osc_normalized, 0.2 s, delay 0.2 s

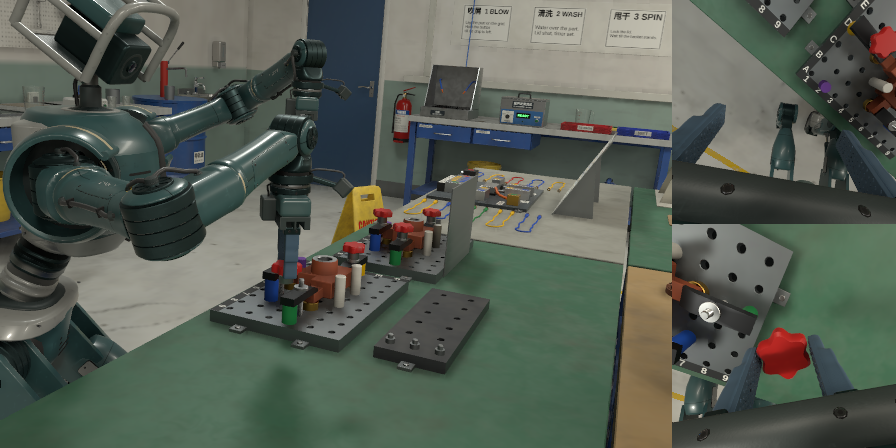R 393 -225 140, 1 0 -100, 16 -99 0, 47. L 425 225 263, 0 0 -100, 0 -100 0, 110. Base. Camera 376 -1268 467, 8 97 -24, 100 -7 7

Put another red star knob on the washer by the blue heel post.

[-0.003, 0.171, 0.017, -0.005, 0.001, 0.217, 0.32, 0.000, 0.000, 0.000, 0.000, 0.000, 0.000, -1.00, 0.000, 0.000, 0.000]
